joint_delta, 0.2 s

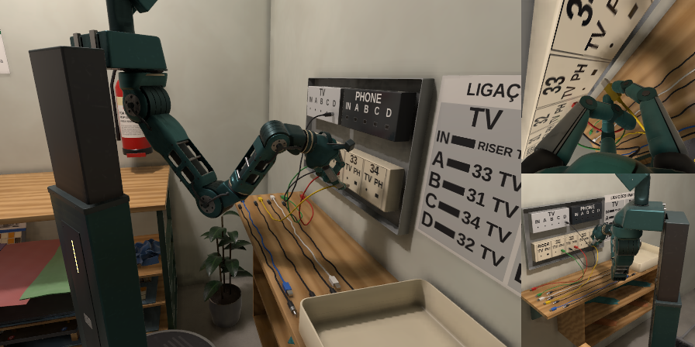R joints 77 36 109 47 -76 156, 345 -498 221, 55 -31 -77, -66 41 -63, 24, tips 0 30 107, 14 8 154, -13 8 154. Torso joints 633. Base. Camera -421 -826 493, 75 60 -30, 63 -78 1

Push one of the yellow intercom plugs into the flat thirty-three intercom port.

R488506489497511472485i491496496m509496496
